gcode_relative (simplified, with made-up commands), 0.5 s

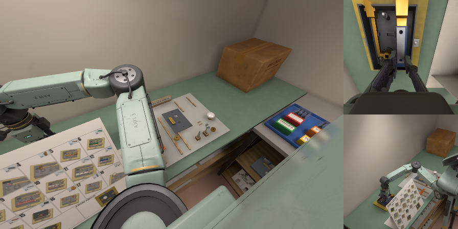R 686 257 76, 1 1 -100, -100 -2 -1, 17. Base. Head -30 48. Camera 224 -39 541, 58 -34 -74, -50 -87 0

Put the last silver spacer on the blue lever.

G91 G1 X-2.9 Y-0.7 Z-8.1 A0.0 B0.0 C0.0 S12.0
